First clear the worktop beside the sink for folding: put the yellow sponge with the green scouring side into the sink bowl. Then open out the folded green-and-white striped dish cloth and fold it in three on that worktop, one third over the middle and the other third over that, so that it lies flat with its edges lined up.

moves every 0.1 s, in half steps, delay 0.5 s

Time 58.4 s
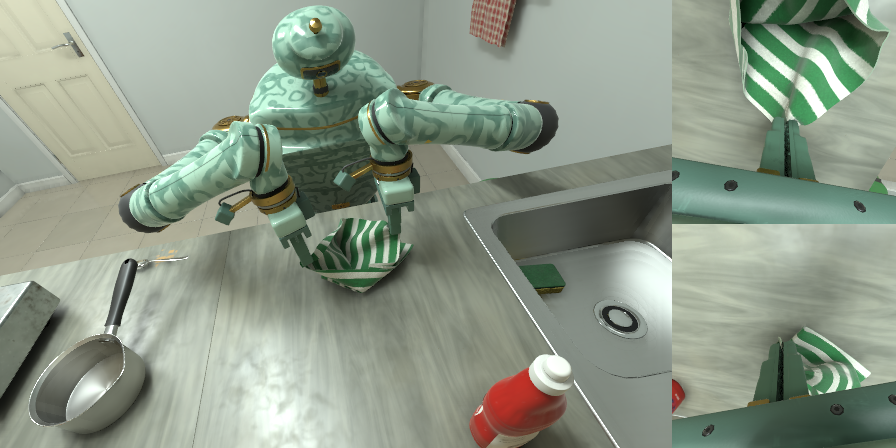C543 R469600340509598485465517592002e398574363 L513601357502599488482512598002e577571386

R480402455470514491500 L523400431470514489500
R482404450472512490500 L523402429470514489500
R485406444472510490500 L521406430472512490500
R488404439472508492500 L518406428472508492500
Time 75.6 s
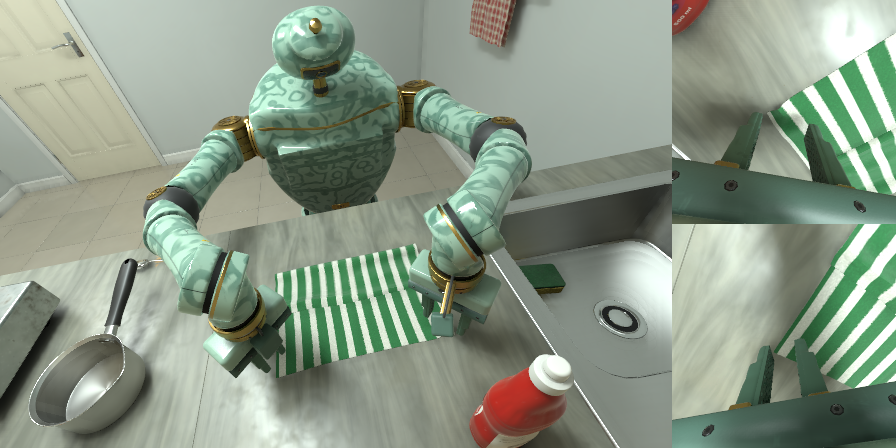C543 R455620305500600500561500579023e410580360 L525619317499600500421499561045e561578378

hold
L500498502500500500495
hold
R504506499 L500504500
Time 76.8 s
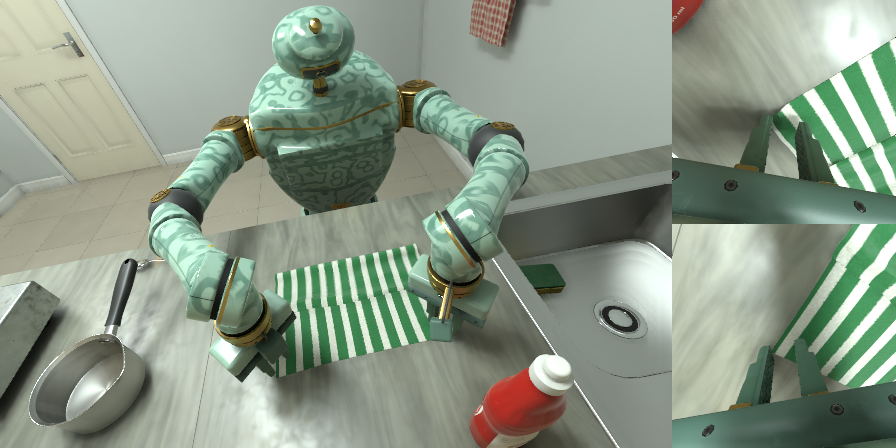C543 R457624304500600500561500579023e413583360 L524623316500600500421500561025e561581378

hold
hold
hold
hold
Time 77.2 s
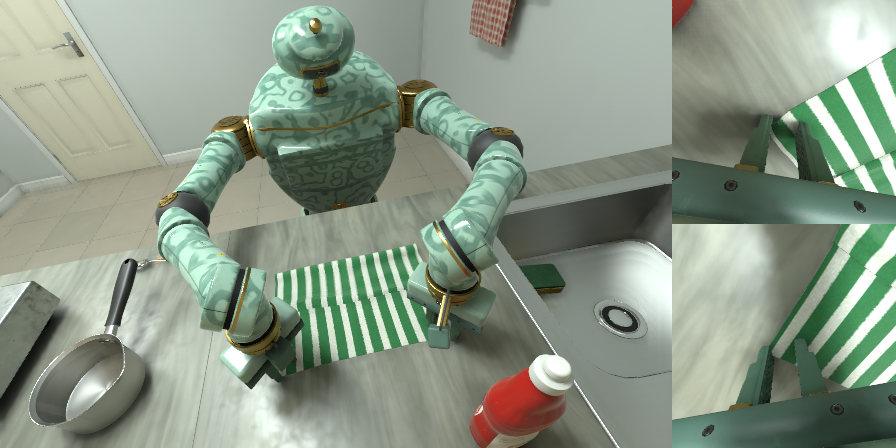C543 R459626303500600500561500579023e414584359 L524625316500600500421500561025e561582378

hold
L500496502
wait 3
R500500502
R500502502 L500500502
R500504502 L500502502
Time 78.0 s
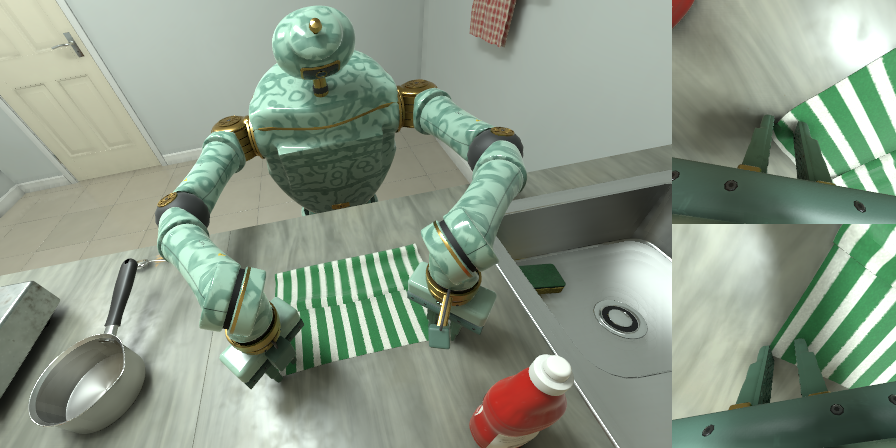C543 R459626303500600500561500579023e414584359 L525625316500600500421500561022e561582378

L500504500
R500504502 L500504500
L498504502
L498504502
R503504506 L494504503
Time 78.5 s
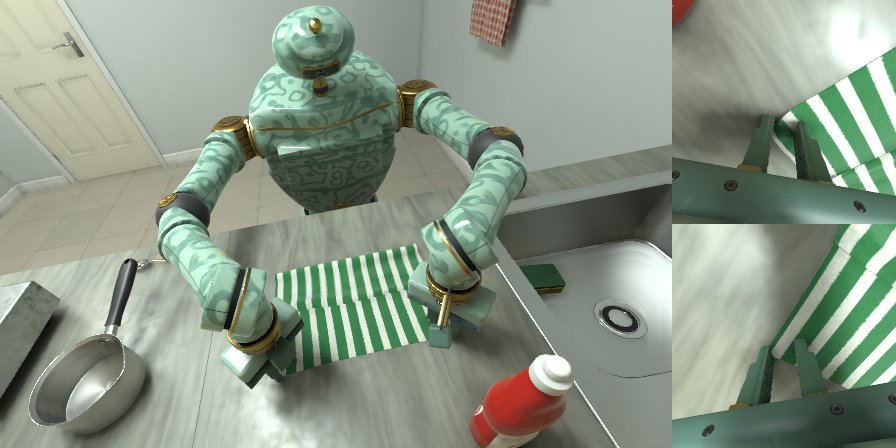C543 R459627303500600500561500579023e414584360 L525625316500600500421500561022e561582378

R505504507500500500495 L493504505500500500495
R506504509 L491504508
R504502510500500500495 L493502507500500500495
R506504509 L491502508
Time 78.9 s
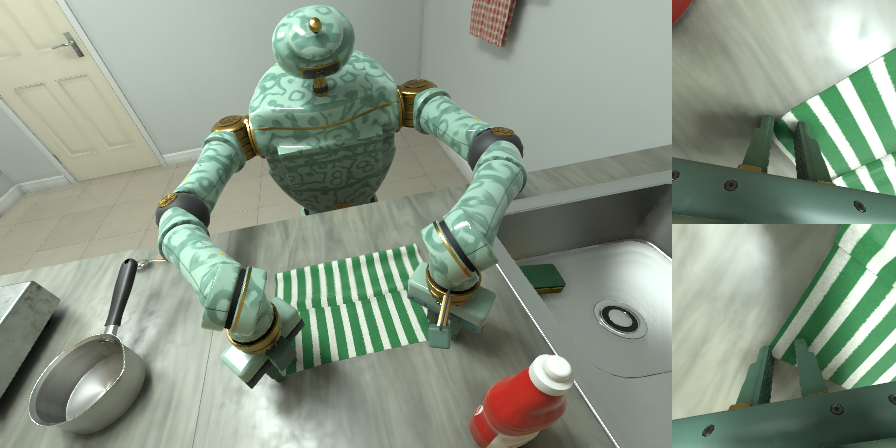C543 R459627304500600500561500579023e414584360 L525625316500600500421500561022e561583378

R503504506502500500495 L495502505500500500496
R503502506 L496502503
R500502502500500500497 L498502500500500500497
R500502502500500500500
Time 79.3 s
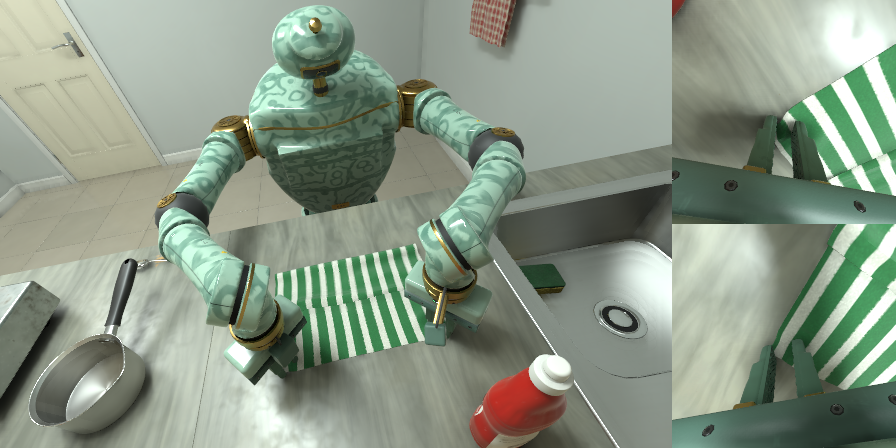C543 R460627305500600499561501579014e413585360 L523625317500600499421500561012e561583378

R500502500500500500497
hold
hold
hold
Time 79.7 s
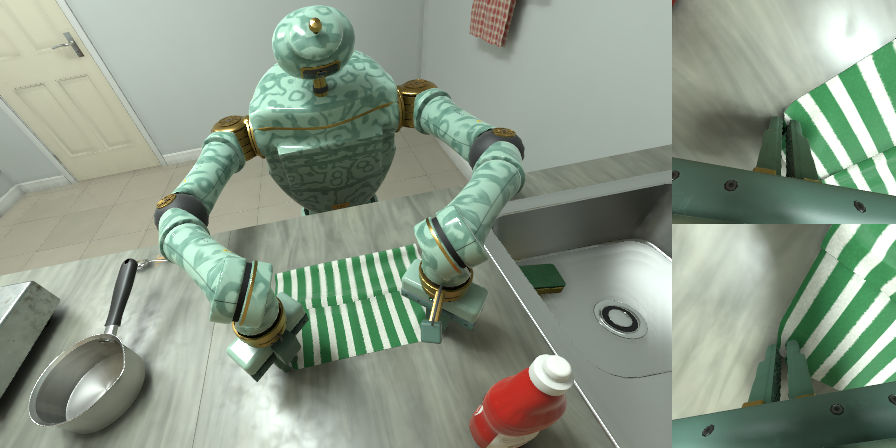C543 R460627306500600500561500579002e413585360 L522625317500600499421500561002e561583378

R500494500500500500506
R500486500500500500530
R497482496
R495484495
R495490497
R498494500
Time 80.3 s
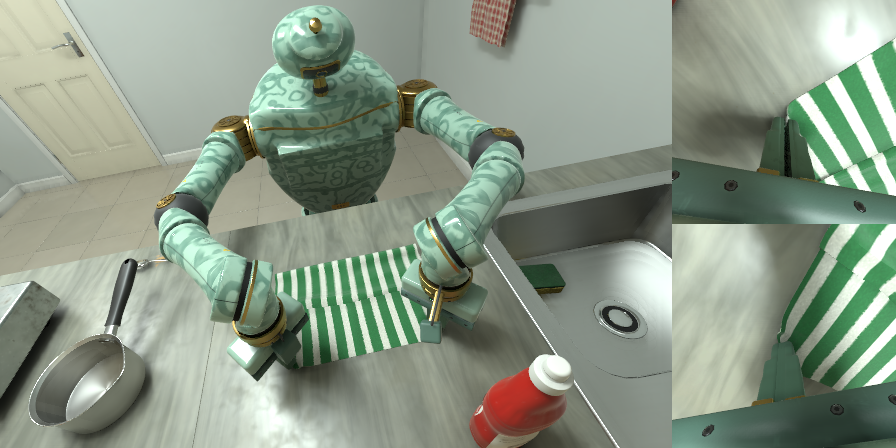C543 R460627306500600500561500579000e413584360 L522625317500600499421500561002e561583378

hold
hold
R500500500
hold
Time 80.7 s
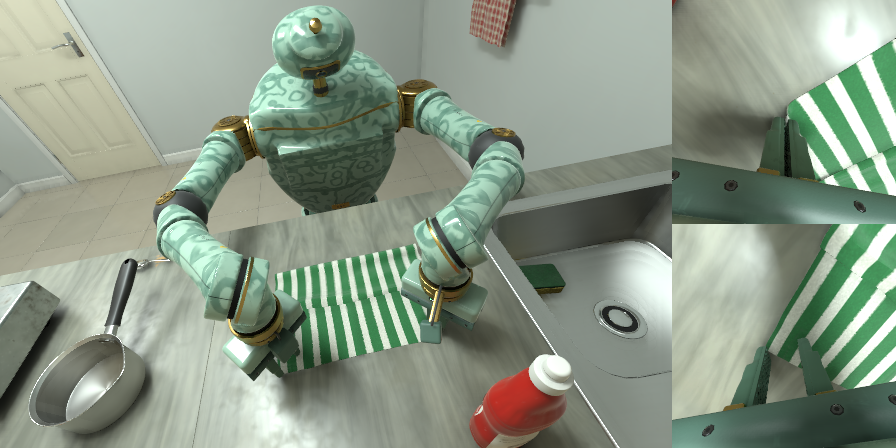C543 R460624305500600500561500579030e414583360 L522625317500600499421500561002e561583378

hold
R500504502
R501508504500500500503
R501512506
R503510504
R502506502
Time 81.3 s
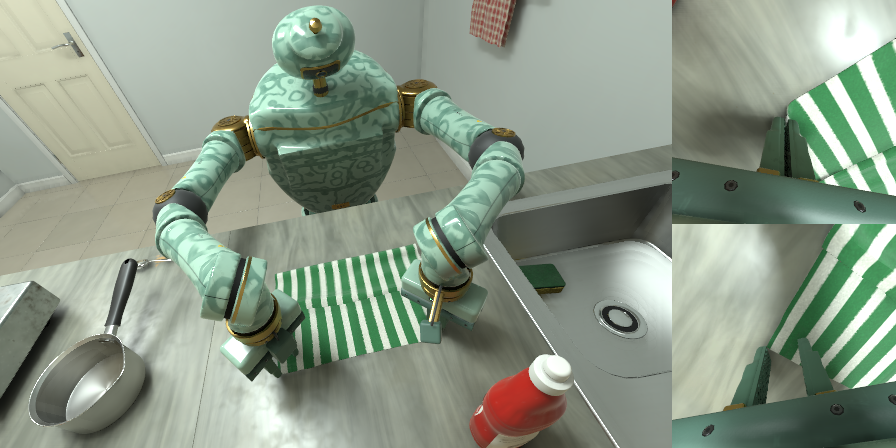C543 R459624305500600500561500579030e414582360 L522625317500600499421500561002e561583378

R500502502
hold
hold
hold
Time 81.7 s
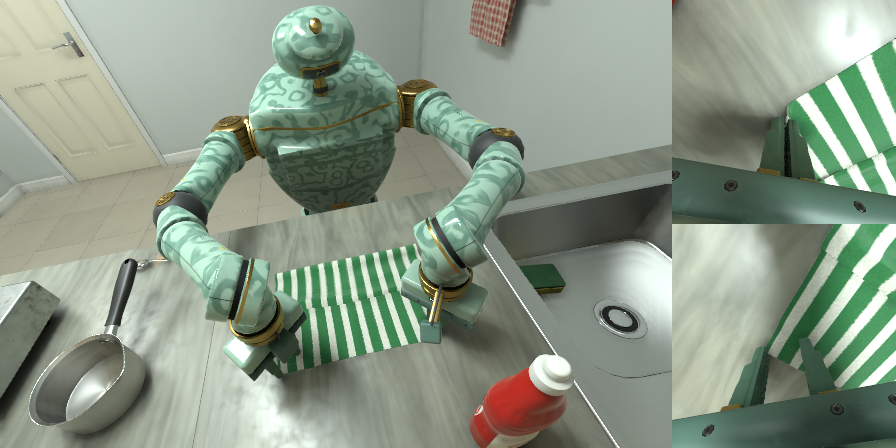C543 R460626305500600500561500579033e413583360 L522625317500600499421500561002e561583378

hold
hold
R500502500
R500506500
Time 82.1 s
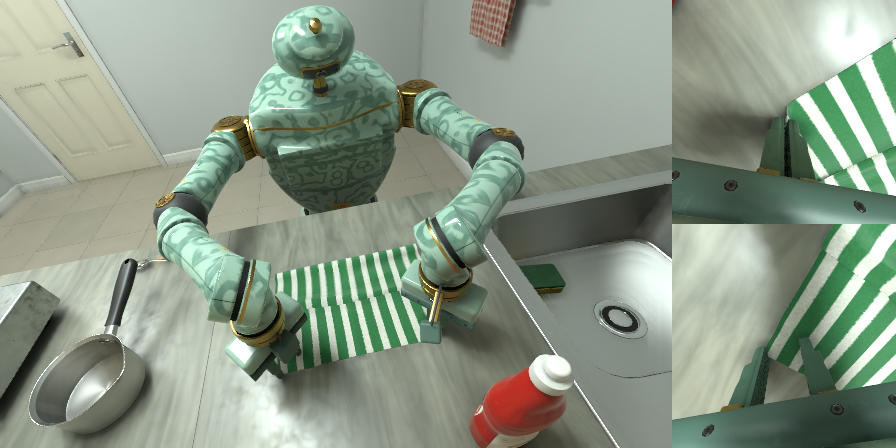C543 R460626306500600500561500579033e413584360 L522625317500600499421500561002e561583378

R500506502
R500506502
R500506500502500500497
R503506504502500500496
R505506507500500500490
R506506509500500498495
R506506511502498498495
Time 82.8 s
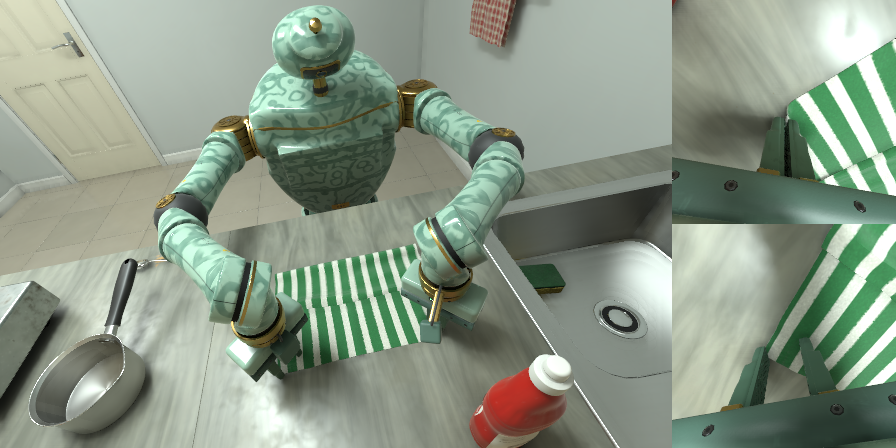C543 R460627306500600499561501579033e413585360 L522625317500600499421500561002e561583378

R506506511502500500500
R508506513502500500495
R508504509502500500495
R503504506502500500495
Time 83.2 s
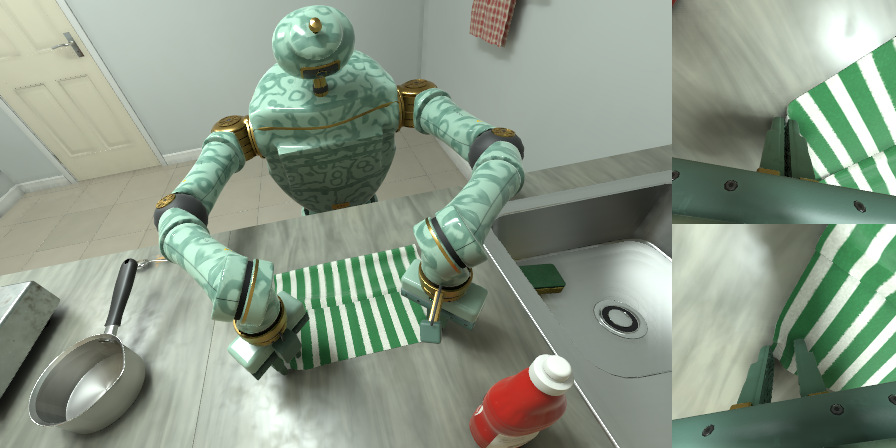C543 R460627306500600499561501579022e413585360 L522625317500600499421500561002e561583378

R503506504500500500496
R500506502500500500497
R500506502500500500497
hold
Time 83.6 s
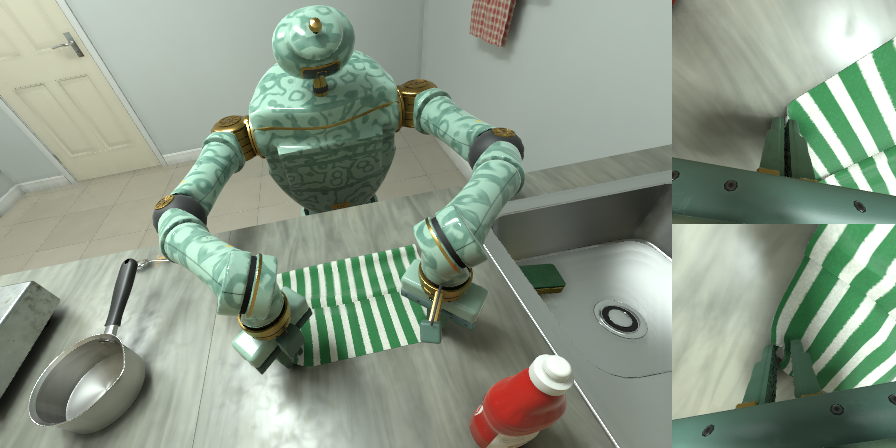C543 R462627308500600500561500579013e412585360 L522625317500600499421500561002e561583378

hold
R502484514502484500500 L494482513502516500500
R502460526502464500497 L490458526502536500500
R503436542500446498504 L484434539498554500500
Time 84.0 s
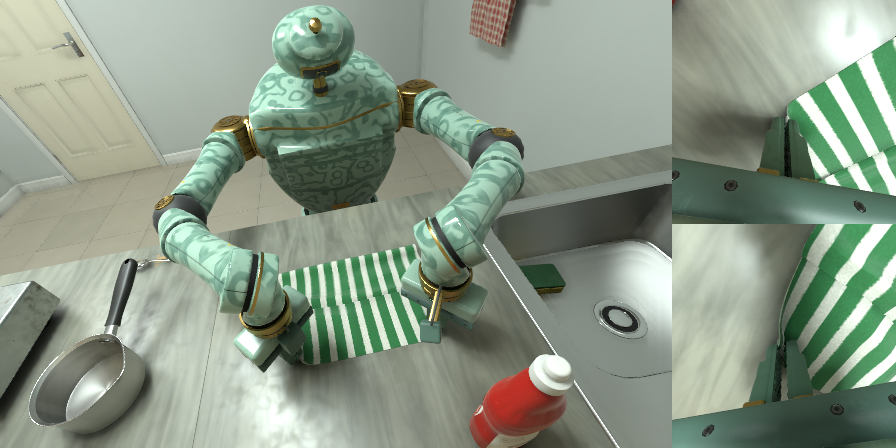C543 R462627309500600499561500579006e412585360 L522625317500600499421500561002e561583378

R501428553495434497504 L482428552496566503500
R496446563488422490500 L484448563487578506500
R491470570481414483500 L486472573479586510500
R488488575473412482500 L487488579471588511500e586532538
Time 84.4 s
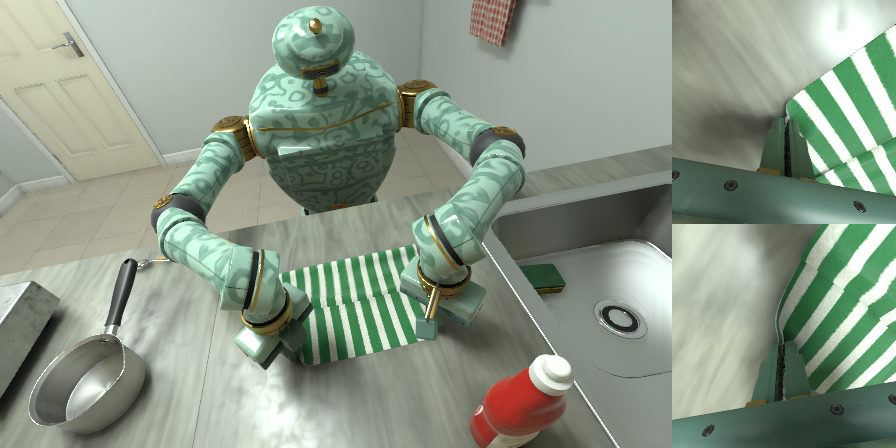C543 R462624311500600500551500586002e410583360 L521622319500600500429500570002e563580378

R486496575467414483500 L487496579467588508500
R486508573465420484500 L491506579462582504500
R485518569463428484500 L492516574460572503500
R486528561463440486500 L493528568462558504500
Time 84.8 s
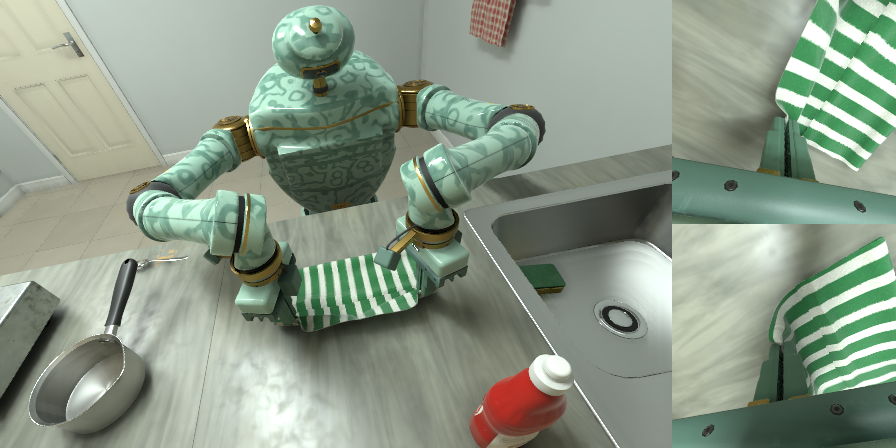C543 R462613323509599493500507600002e398579363 L518611332495599490475508596002e574576384

R487534553467454487500 L496534560466546504500
R489534544472466489500 L496534549472534503500
R491526534478476491500 L496526539476526500500
R495514519487486496500 L498516523486514500500
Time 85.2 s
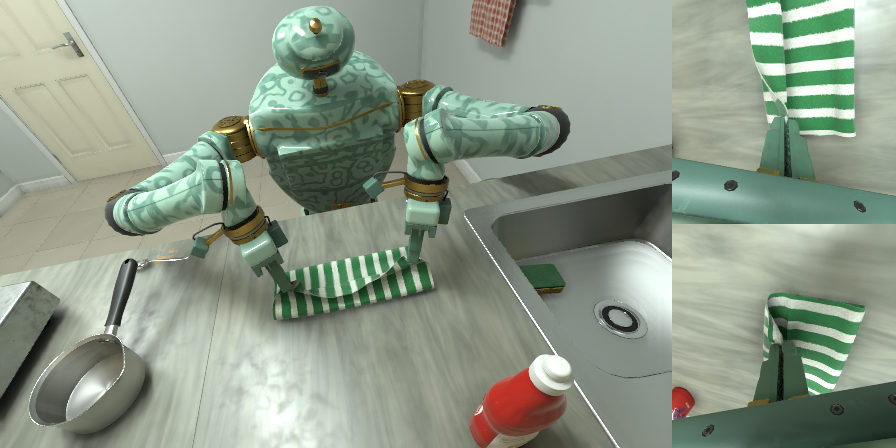C543 R459614338528594478449534579002e379587370 L517612347480593470530535589002e590583393

R497506509496494499528 L499506508496506501527
hold
hold
hold
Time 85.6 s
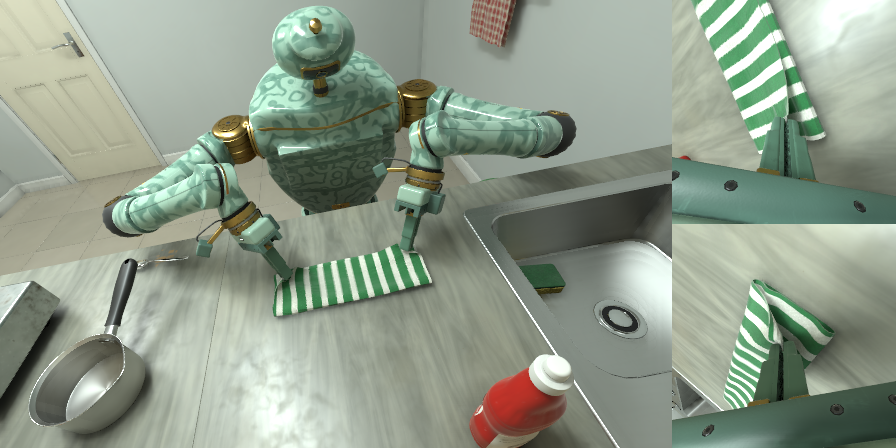C543 R457620347542585469435553554002e367596380 L516618358469585457550553568002e600592403

R502500500503500504512 L500500500504500497512
R502506498518500525500 L500506498525498482500
R502510498537500549506 L500512498549498463506
R504516497545500563500 L499516496563500455500
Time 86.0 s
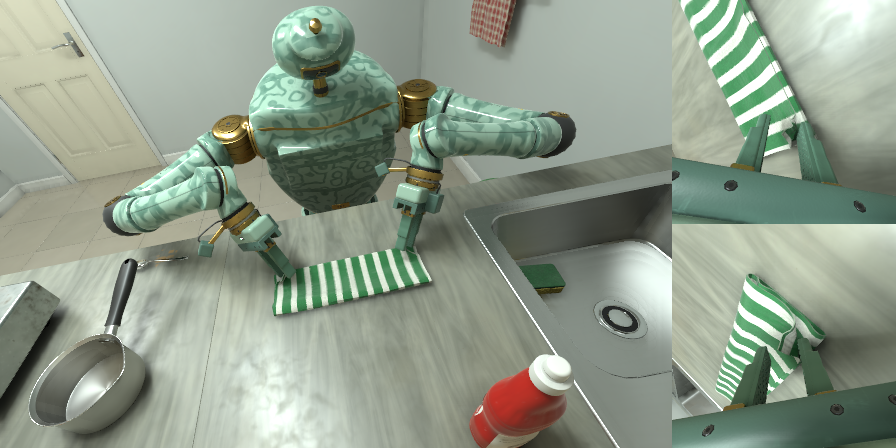C543 R457621348544584468434554552030e365597382 L516619359468584456552555566029e601592404

R502518502545500561500 L502518500562500457500
R486512514527502540500 L511512516538500471500
R468506526 L522506535
R457502534500500502500 L528500546
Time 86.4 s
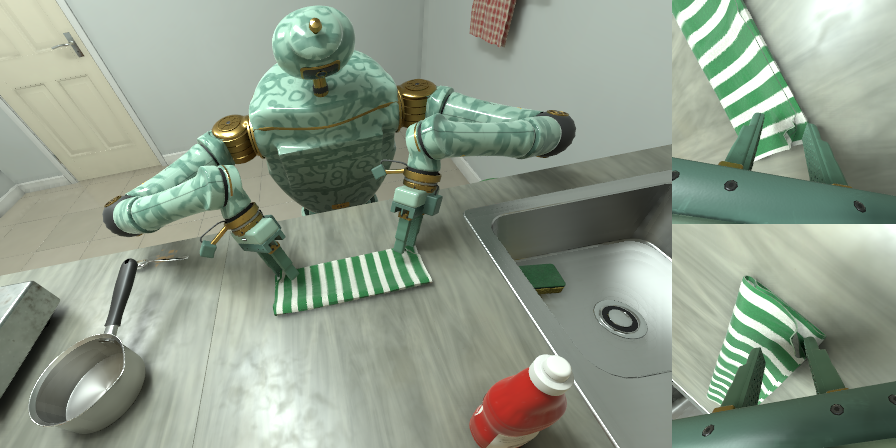C543 R457622347529594480426535557048e373591374 L516621358480594471557535574047e594587397

R459502533 L530502544500500500500
R469506523 L521508531
R482510513 L513510520
R489508506 L508506509
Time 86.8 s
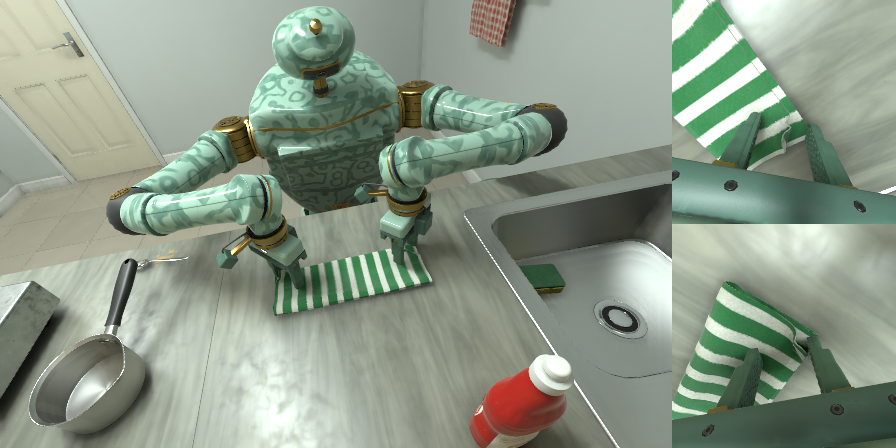C543 R454626349499600500421499561048e385582367 L518624361500600500562500579047e584579389

R490506504 L507504505
hold
R496506501
hold
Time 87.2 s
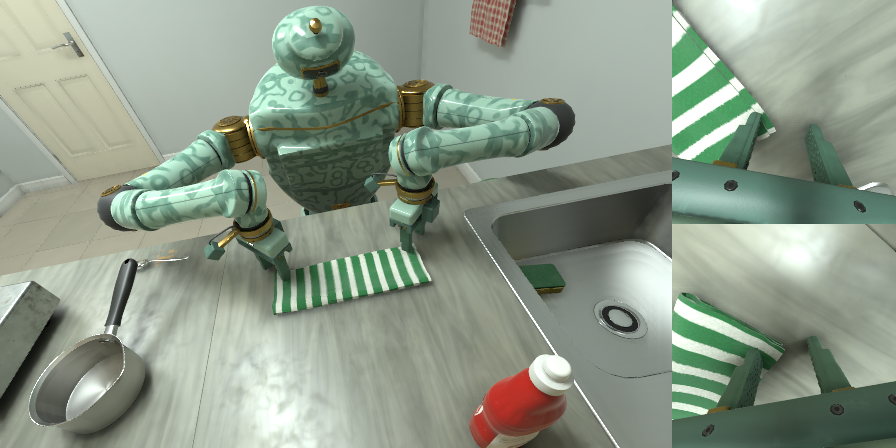C543 R448626354500600500421500561049e378584371 L523625368500600499562500579048e590580394

hold
R496482501 L502480500
R501462496502494502511 L499458494502504500512
R526456471500464502500 L481454461500532500500
R550468445500432502518 L461468427500562498515
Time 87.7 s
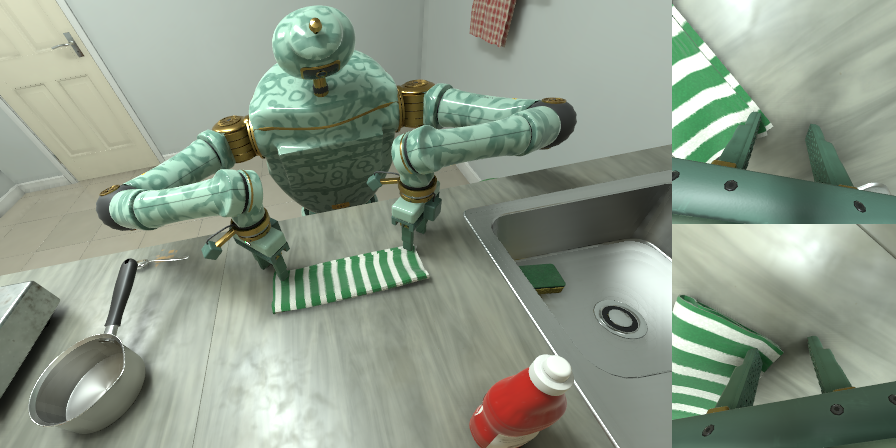C543 R447626354501600499421501561049e377584372 L523625368500600499562501578048e591580394

R563484427500414502500 L451486403502580498500e425470454
R564496424498410500505 L449498401500582498505e422480456
R555514440498426498500 L458516420498568500500e438498466
R538532459498448498500 L473532446498546500500
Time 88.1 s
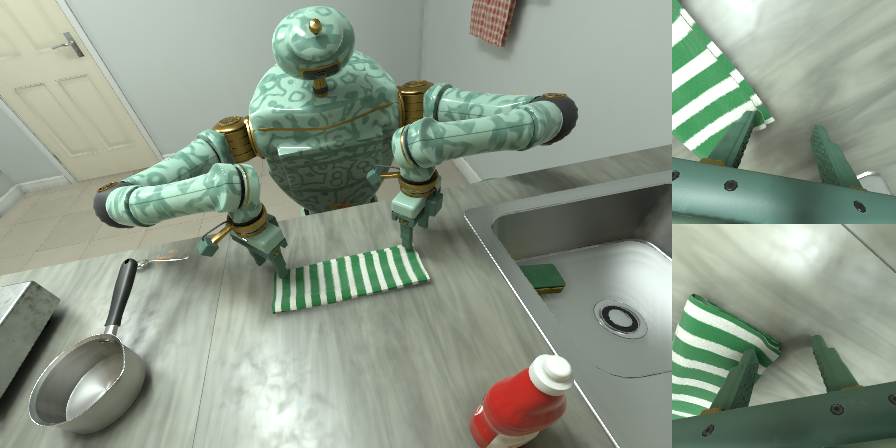C543 R449621352500600500415500553060e380579370 L522618365500600500568501573060e588575393

R519540479498474498500 L485542472498524500500
R507538493 L494538491
R500522500 L498520500
L500508502
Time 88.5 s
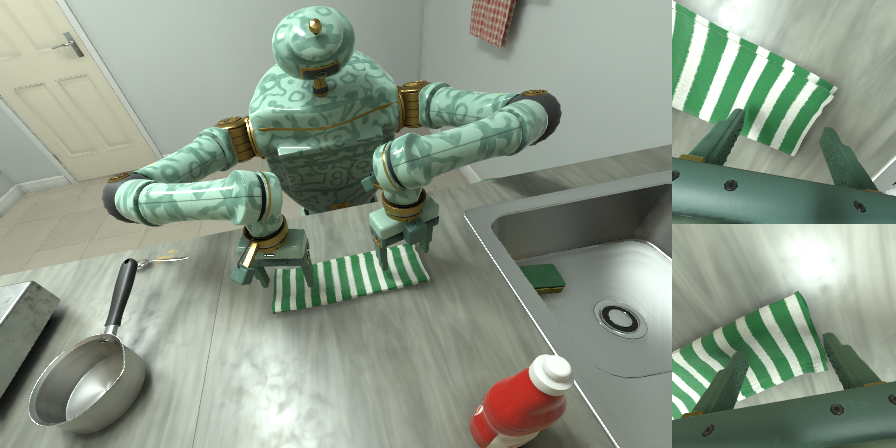C543 R461620338498600500400498496079e395574365 L512618347501600500596499527080e574571385

R500508500500500500500
hold
R500504500 L500500502
R500484500 L500482500
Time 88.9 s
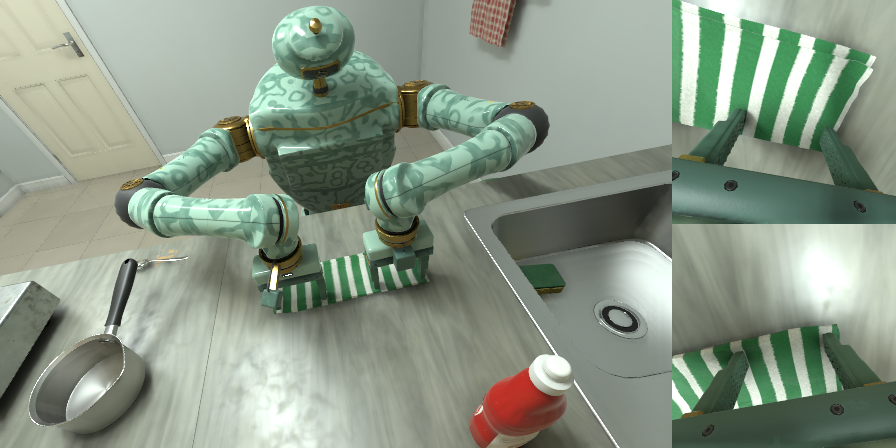C543 R463626335499600499401499485079e397577363 L510625343500600499599500517080e571574383

R498460500 L502458500
R488430502 L511430502
R476414500 L521412507
R459408497 L540406510
R448410494 L552408510
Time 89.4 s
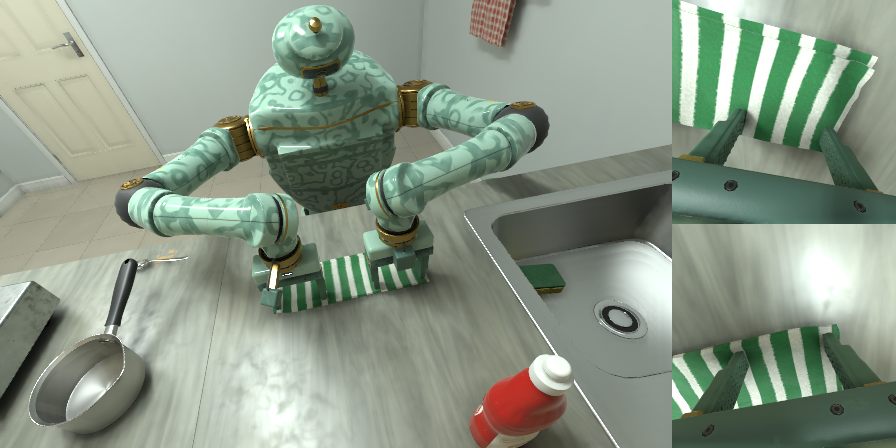C543 R464626335499600499401499485079e397576363 L510624343500600499599500517080e571574383

R448418494 L552420510
R457436495 L542436509
R475464496 L525464506
L509486503
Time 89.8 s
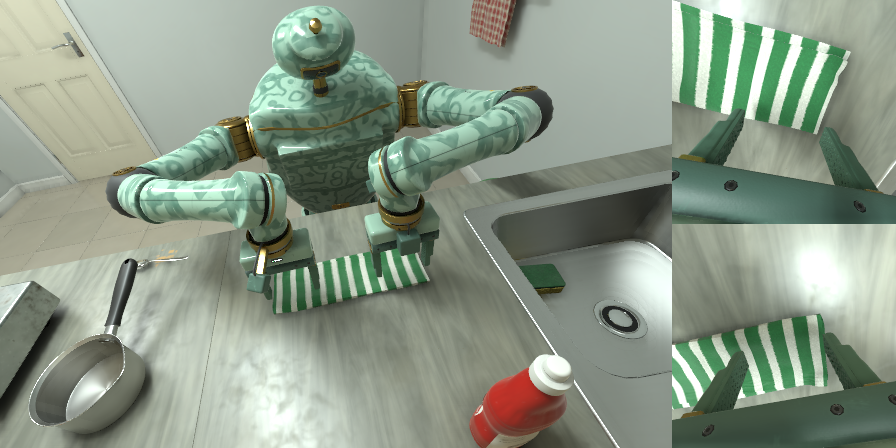C543 R460612334499600499401499485079e394567366 L513610343500600499599500517080e573563387

hold
R500500502 L500500500
hold
hold
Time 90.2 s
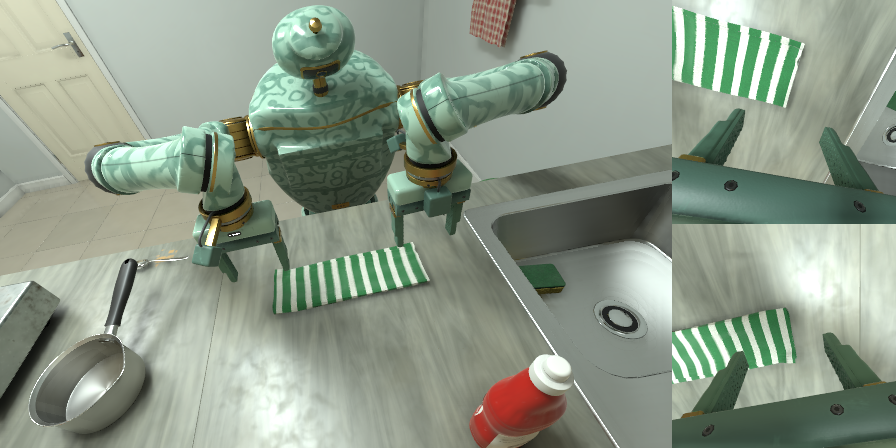C543 R450597333499600499401499485079e390559371 L523595345500600499599500517080e577555392

hold
hold
hold
hold
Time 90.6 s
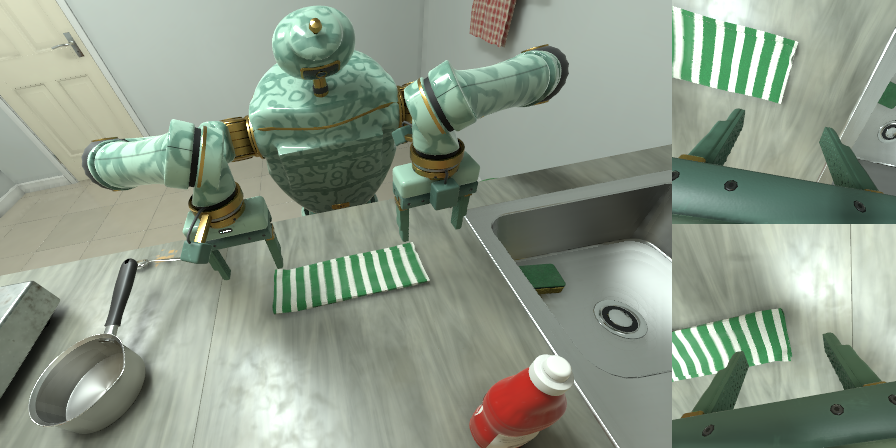C543 R450596333499600499401499485079e390558371 L524594345501600499599500517080e577555392

hold
hold
hold
hold
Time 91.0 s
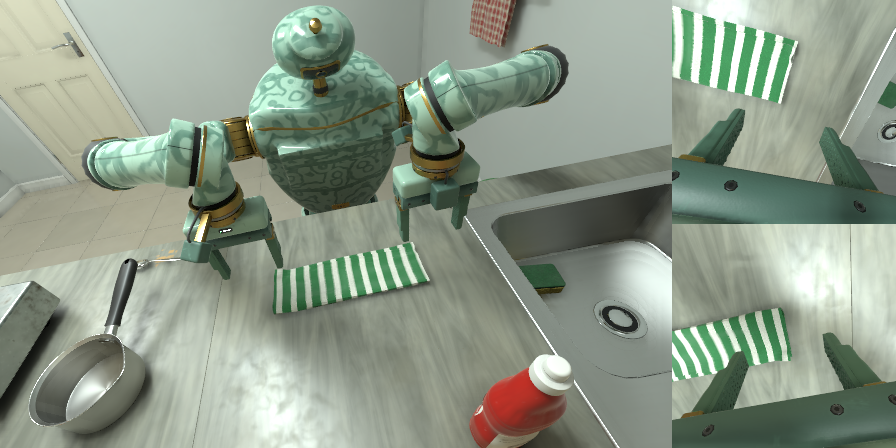C543 R450596333499600499401499485079e390558371 L524594345501600499599499517080e577555392

hold
hold
hold
hold
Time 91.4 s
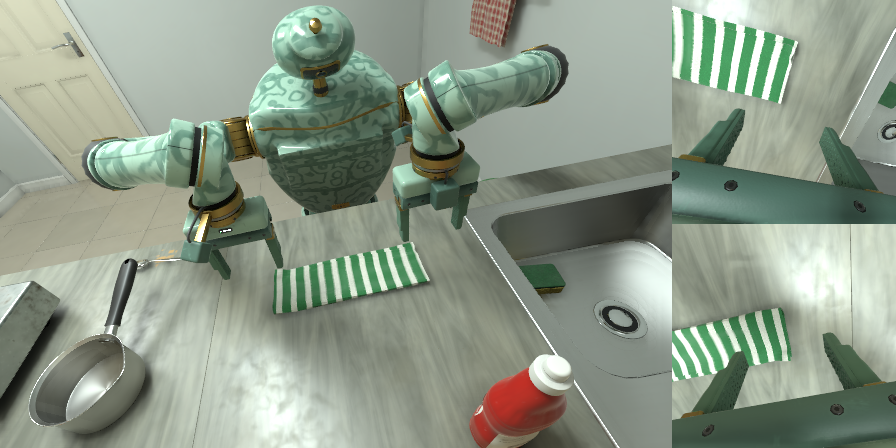C543 R450596333499600499401499485079e390558371 L524594345501600499599499517080e577555392

done
